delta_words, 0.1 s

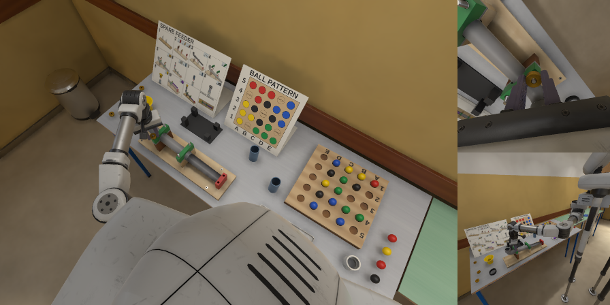R -320 871 527, -1 100 0, -91 -1 -41, 25. Base. Camera 1770, -1 89 46, 100 1 0

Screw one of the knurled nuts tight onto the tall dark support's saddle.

R right 1 cw 5 open 11 B500500500
